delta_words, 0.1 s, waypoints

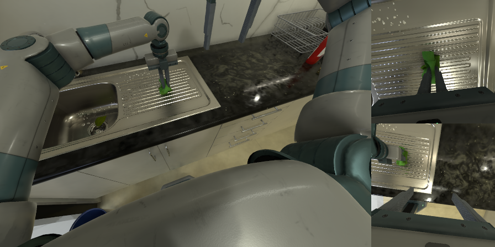R 136 215 470, 0 100 0, 94 0 34, 128. L -103 446 508, -1 100 0, 94 1 35, 12. Camera 461, 0 85 53, 100 0 0

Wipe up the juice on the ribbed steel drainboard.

R right 0 tipaway 0 L up 5 ccw 1 close 5
